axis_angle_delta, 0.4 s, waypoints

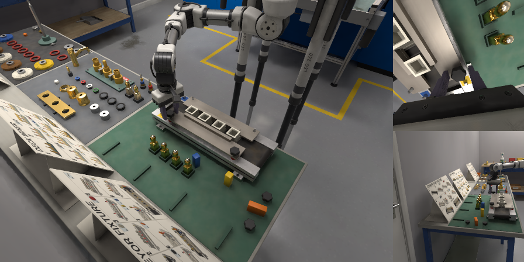R 651 -173 98, 0 0 -100, 98 -21 0, 46. Base. Camera 1120 324 715, -54 -42 -73, -61 79 0

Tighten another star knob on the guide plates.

position: 0.0 0.0 0.0; rotation: 0.00 -0.01 1.00 50.0
base: 0.0 0.0 0.0
